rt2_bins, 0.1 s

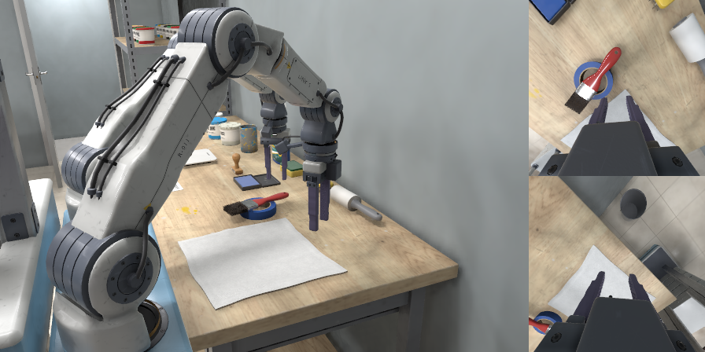R 699 52 167, 0 0 -100, -77 -63 1, 44. L 753 425 132, 0 0 -100, 84 -54 0, 34. Camera 305 -705 589, 32 88 -35, 93 -35 -3

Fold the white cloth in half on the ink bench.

0 137 132 118 128 128 113 133 129 123 127 128 129 142 147
